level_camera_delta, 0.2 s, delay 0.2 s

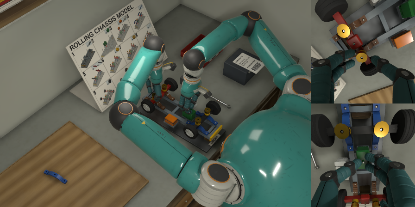R 112 1204 1071, -1 100 0, -62 -1 -79, 6, tips 0 -12 145, 12 11 147, -12 11 147. L -17 1194 1132, 0 100 0, 30 1 -95, 31, tips 0 24 145, 12 -24 147, -12 -24 147. Base. Camera 1315, -1 74 67, 100 1 0

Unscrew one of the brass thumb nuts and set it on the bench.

R501512501500500499511t500495502i500509503m500502501 L499504501500500500489t500492500i500508500m500509500 B500500500
